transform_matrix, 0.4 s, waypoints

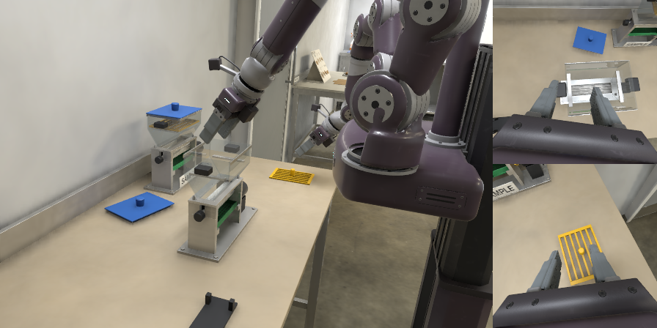R 315 -512 115, 66 -9 -74, -15 -99 -1, 50. L 421 66 304, 54 -10 -83, -23 -97 -3, 56. Base. Camera 71 936 570, 28 -90 -34, -95 -32 6
right matrix: 0.734 -0.149 0.662 0.315 -0.116 -0.989 -0.094 -0.512 0.669 -0.008 -0.743 0.115; gripper: 0.050
left matrix: 0.809 -0.231 0.541 0.421 -0.211 -0.972 -0.100 0.066 0.549 -0.034 -0.835 0.304; gripper: 0.056
base: 0.000 0.000 0.000

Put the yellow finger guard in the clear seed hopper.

right matrix: 0.734 -0.148 0.662 0.316 -0.112 -0.989 -0.098 -0.514 0.670 -0.002 -0.743 0.109
left matrix: 0.719 -0.377 0.584 0.403 -0.279 -0.926 -0.254 0.208 0.636 0.020 -0.771 0.309
